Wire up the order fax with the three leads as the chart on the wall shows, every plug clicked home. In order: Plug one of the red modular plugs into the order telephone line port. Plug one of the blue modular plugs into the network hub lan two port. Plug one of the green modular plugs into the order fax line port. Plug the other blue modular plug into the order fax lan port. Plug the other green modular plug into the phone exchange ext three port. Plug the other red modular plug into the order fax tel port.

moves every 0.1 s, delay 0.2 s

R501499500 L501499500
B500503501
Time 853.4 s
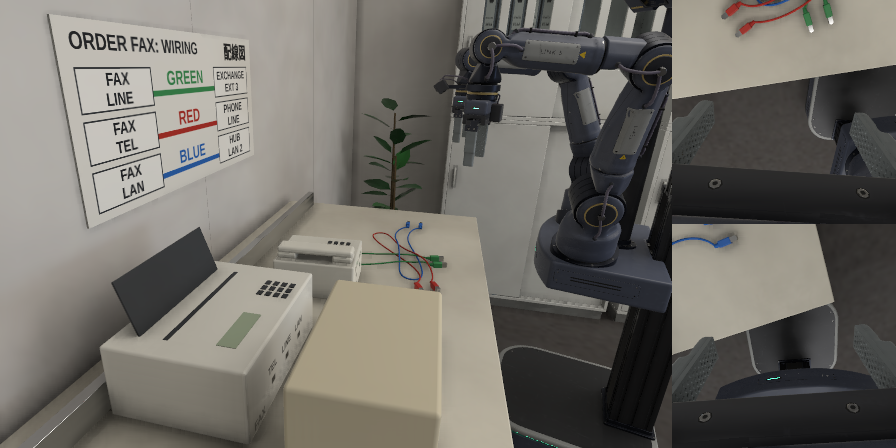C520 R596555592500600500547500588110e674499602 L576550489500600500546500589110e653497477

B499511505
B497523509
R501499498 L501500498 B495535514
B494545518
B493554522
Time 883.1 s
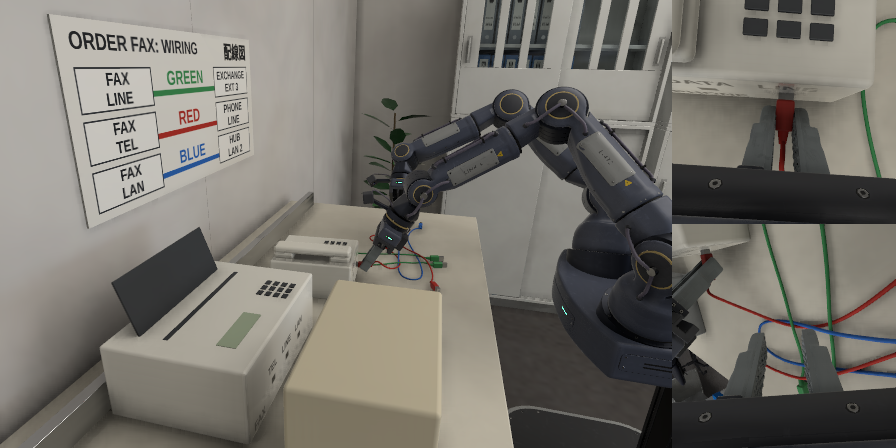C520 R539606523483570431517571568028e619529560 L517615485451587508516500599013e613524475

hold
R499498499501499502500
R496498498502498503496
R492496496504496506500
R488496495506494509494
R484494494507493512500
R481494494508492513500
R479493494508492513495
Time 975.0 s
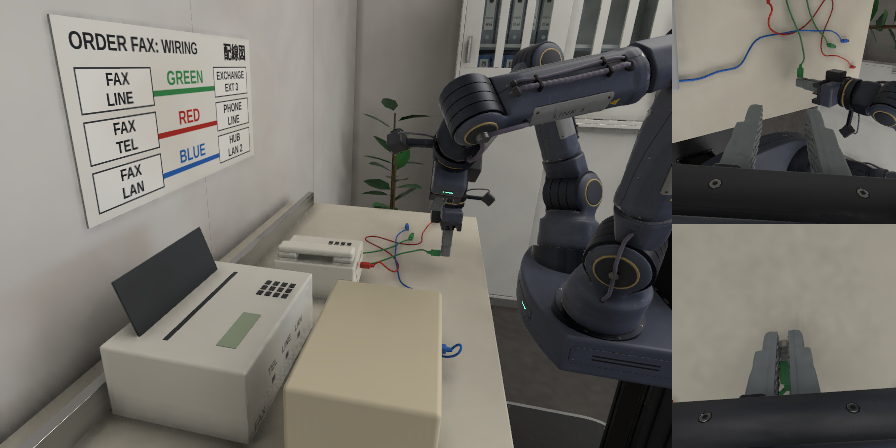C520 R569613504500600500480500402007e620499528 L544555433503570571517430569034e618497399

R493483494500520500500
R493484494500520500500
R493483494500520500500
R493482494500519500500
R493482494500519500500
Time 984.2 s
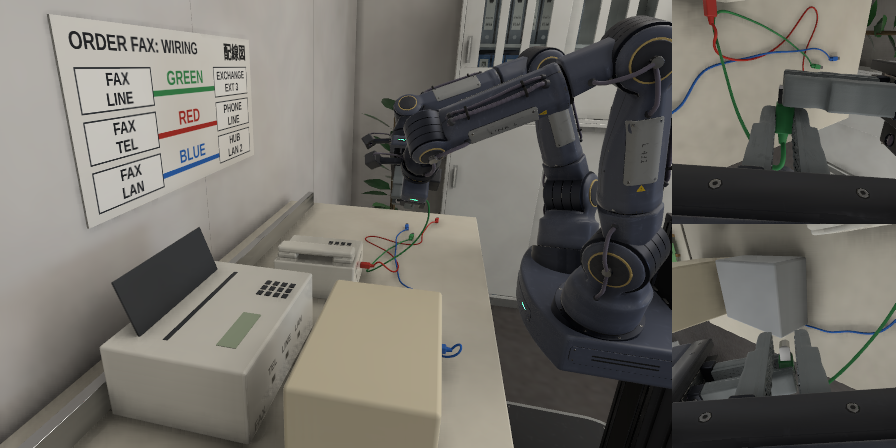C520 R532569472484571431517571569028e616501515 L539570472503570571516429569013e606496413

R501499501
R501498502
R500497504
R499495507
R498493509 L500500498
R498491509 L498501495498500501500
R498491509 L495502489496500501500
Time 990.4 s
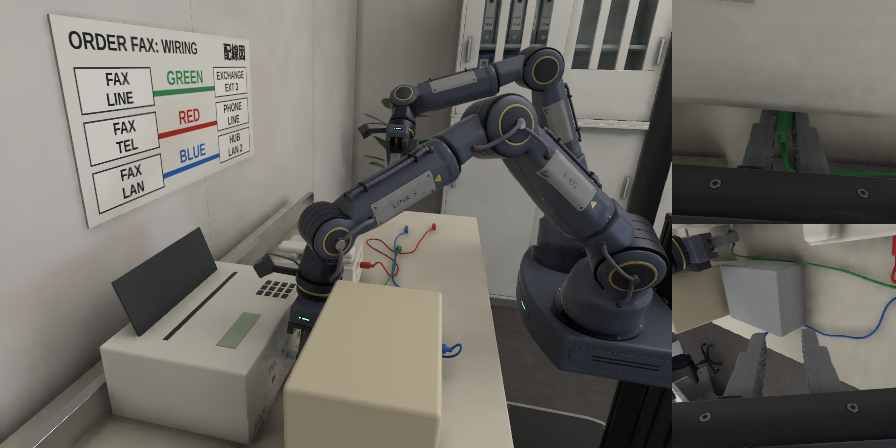C520 R530564478484571431517571569028e615501517 L489615396486599504523500597013e562523420

L501499500
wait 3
L500498501
L499498501
L497499501
L496499501
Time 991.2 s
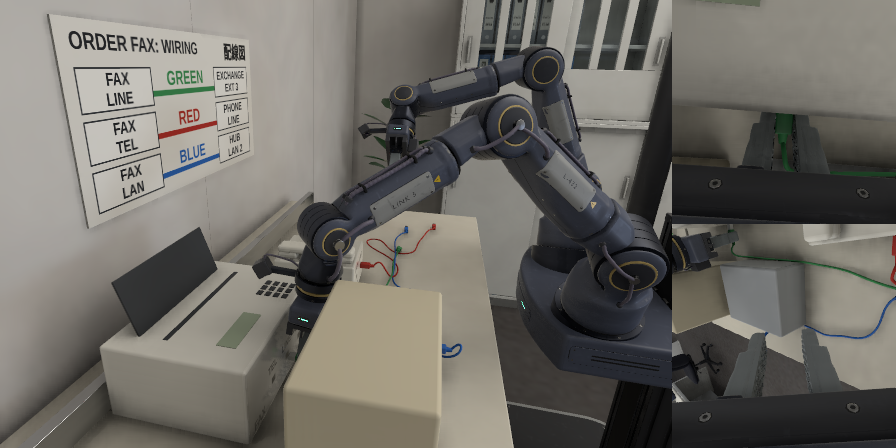C520 R530564478484571431517571569028e615501517 L488615396486599503523500597013e562523420

L496499502
L496499502
L495499502
L495499502
L495499502
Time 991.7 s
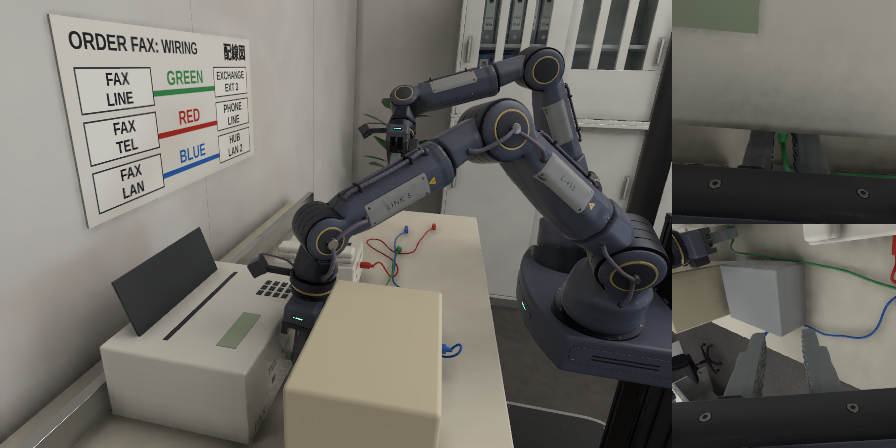C520 R530564478484571431517571569028e615501517 L486615396487599504523500597013e561525420

L494499502
L494499502
L494499502
hold
hold
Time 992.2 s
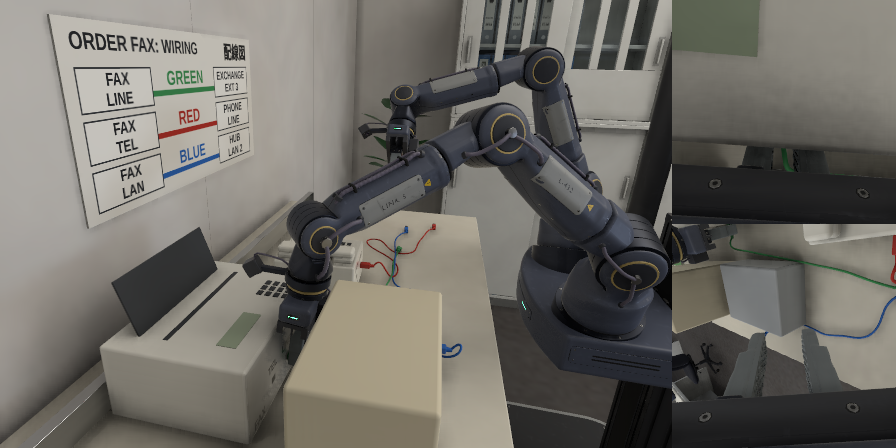C520 R530564478484571431517571569028e615501517 L485615397487599503523500597013e560527420

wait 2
L496499502
hold
L495499502
L494499502
hold
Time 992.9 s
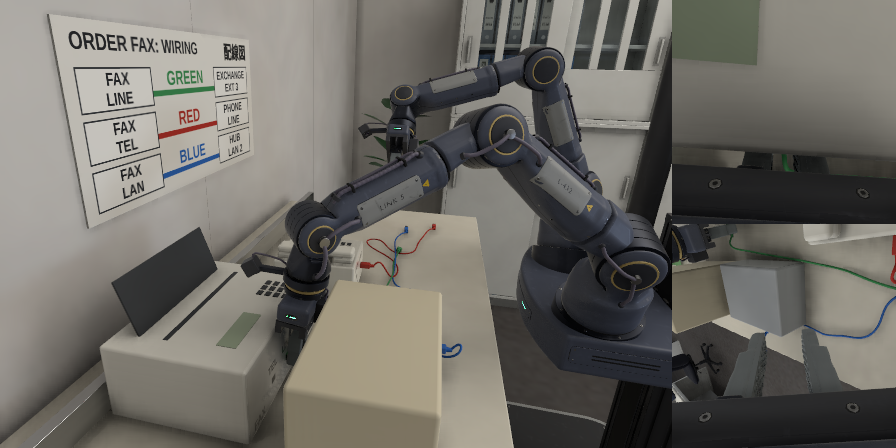C520 R530564478484571431517571569028e615501517 L484615397488599503523500597013e559527420

L493499502
hold
L492500502
hold
L492500503
hold
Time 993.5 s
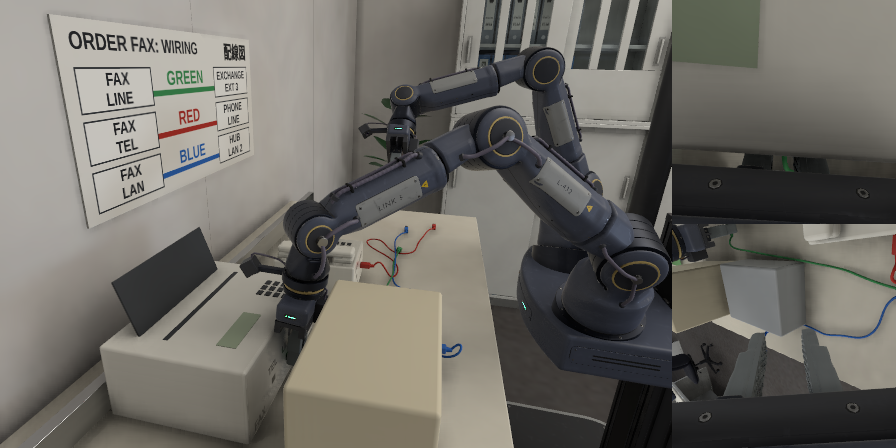C520 R530564478484571431517571569028e615501517 L484615397489599503523499597013e559528420

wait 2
L493500502
hold
L495500502
L496500502
L497500502
L498500502
L500500501
L501500501
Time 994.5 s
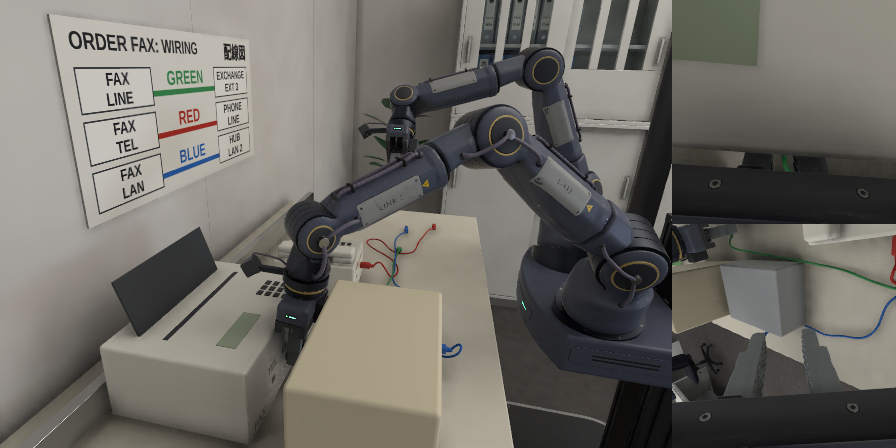C520 R530564478484571431517571569028e615501517 L484615397487599503523500597013e559527420

L502500501
L503500501
hold
L504499500
hold
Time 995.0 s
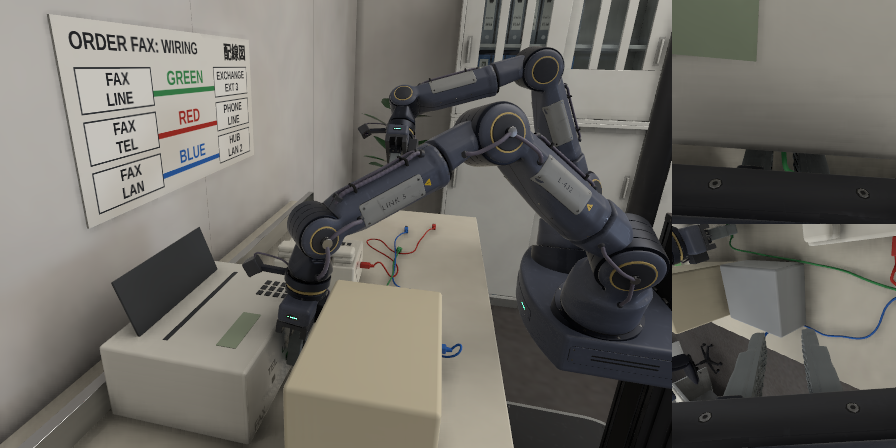C520 R530564478484571431517571569028e615501517 L484615397486599503523500597013e560526420

hold
L502499501
L501499501500500499515
L501500501500500499513
hold
hold
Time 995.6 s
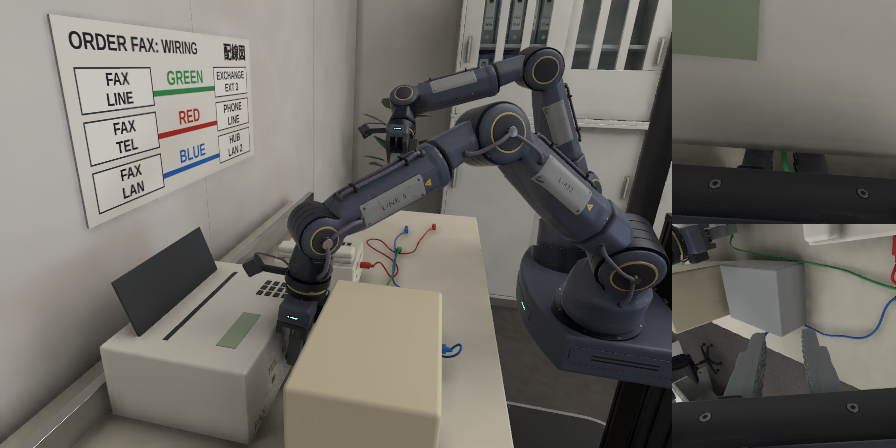C520 R530564478484571431517571569028e615501517 L484615397486599504523500597013e560526420

hold
hold
L501498500
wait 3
R502501504500502499500 L501497501
R502502508501503498500 L501495501
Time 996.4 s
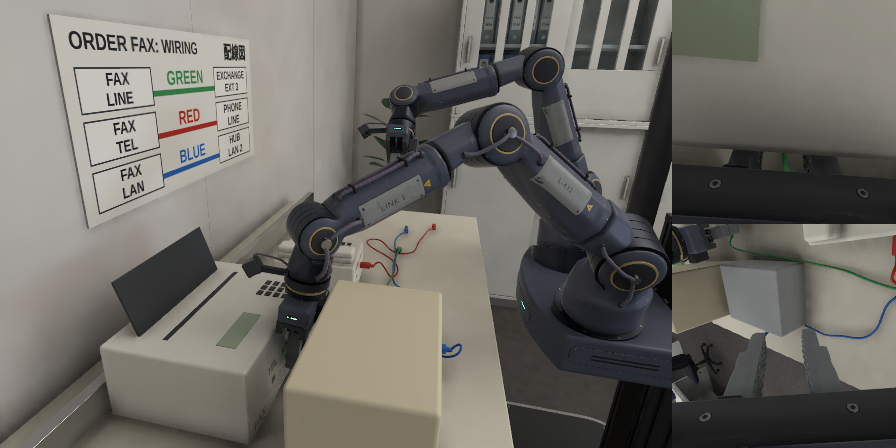C520 R530564478484571431517571569028e615501517 L484615397487599504523500597026e560526420

R504505516503506497500 L502491500
R505508522504510496500 L503488500
R507511528505513494500 L504485500
R509513533506515492500 L504483501
R509514534507515492500e507497496 L503483501
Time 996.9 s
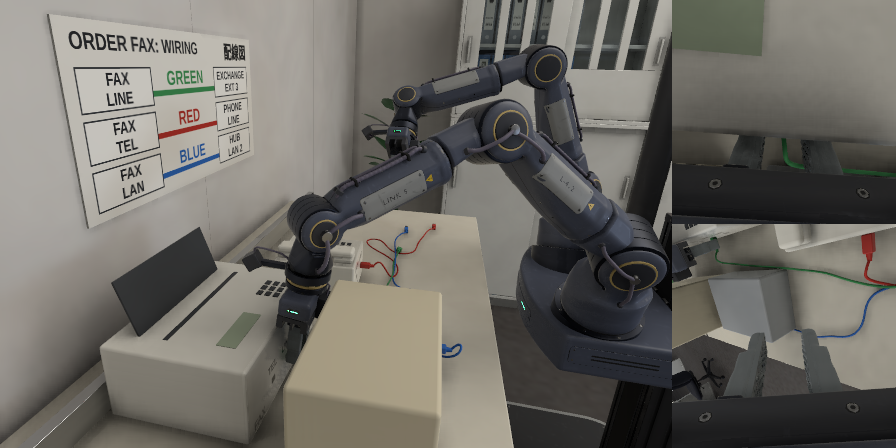C520 R531568487480575437531566569028e618500518 L485611397486599504523500597026e561524420

R509513534507515492500 L504482501
R509514533507515492500 L506481506
R509513533507516492500 L509480514500500500503e510488511
R509514535507516491500 L510479520
R510513535507515491500 L510479520
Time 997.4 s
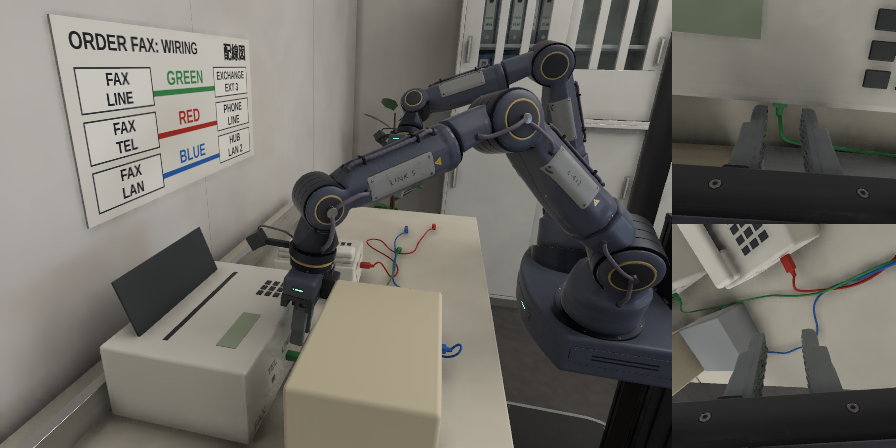C520 R535575504476585453558551564028e622498517 L487602399486599504523500597026e566519422

R510514535507515492500 L511480519
R510513534507515492500 L512479519
R510513533507515492500e493504490 L513479518501500500500
R510513534507516492500e491506489 L515480518503500499500
R511513535507516492500e490506491 L519481517507500498500
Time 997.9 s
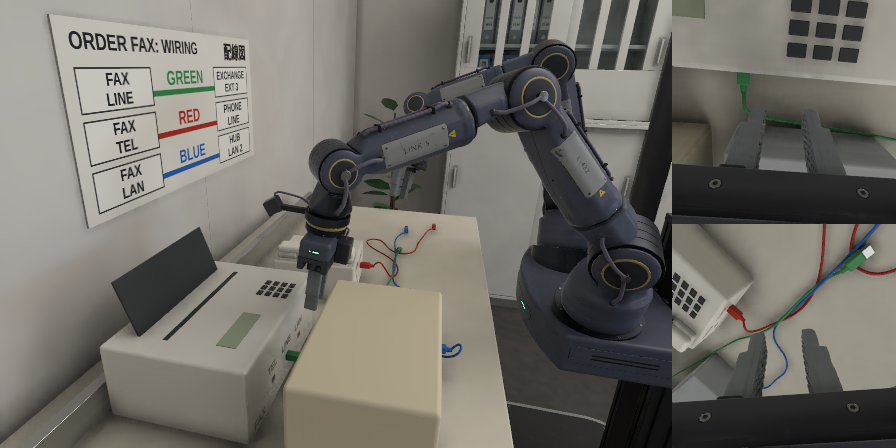C520 R540582521479593470580534550028e621499515 L493592409486599504523499597029e573512426

R511512536507515492500e488506493 L524482517510500497503
R511513534507515492500e486507493 L526482516511500497500
R512514533507515492500e485509493 L527482515511501497500
R512514534506516492500e482510494 L528481515512501497500
R511512534506515492500 L528481516512500497500
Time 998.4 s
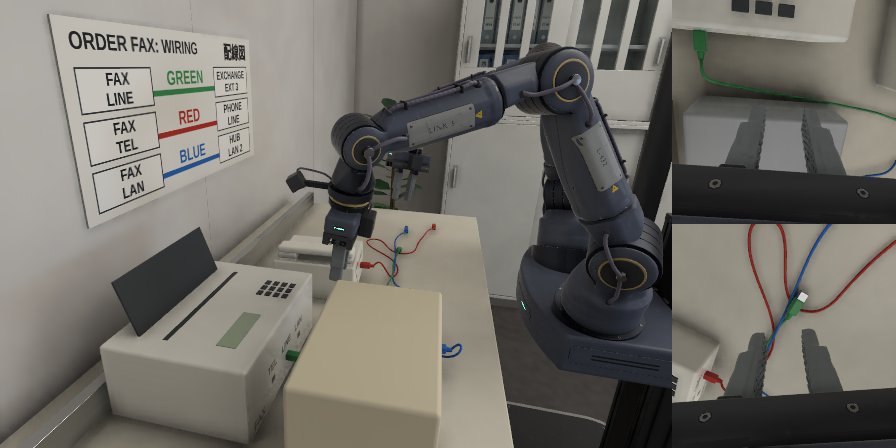C520 R545590539487598486595516528028e616502511 L504583417490598520523483596032e584505422

R510512535507515492500 L528481517512500497500
R510514534507515492500 L528481516511500497500
R509515531505514494500 L527481514511500497500
R508517525503512497500 L527481514512500497500
R509520522501511499500 L527481515512500497500
